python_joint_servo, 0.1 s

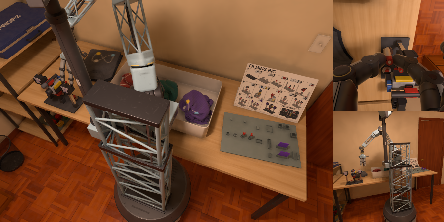R joints -33 31 48 115 -24 46 -85, 221 544 291, -9 1 -100, -100 2 9, 9, tips 0 -16 176, 30 94 176, 0 16 178, -30 94 176. Torso joints 581. Base. Camera -507 -310 1181, 57 22 -79, 36 -93 0
arm.servo_j([-0.577, 0.542, 0.831, 2.014, -0.424, 0.806, -1.479])
arm.gripper.move(0.009)
arm.move_thumb(0.000, -0.016, 0.176)
arm.move_index(0.030, 0.094, 0.176)
arm.move_middle(0.000, 0.016, 0.178)
arm.move_ring(-0.030, 0.094, 0.176)
torso.move(0.581)
base.move(0.000, 0.000, 0.000)

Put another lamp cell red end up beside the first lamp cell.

arm.servo_j([-0.663, 0.575, 0.821, 1.965, -0.432, 0.818, -1.413])
arm.gripper.move(0.000)
arm.move_thumb(0.000, -0.008, 0.172)
arm.move_index(0.030, 0.095, 0.176)
arm.move_middle(0.000, 0.003, 0.172)
arm.move_ring(-0.030, 0.094, 0.177)
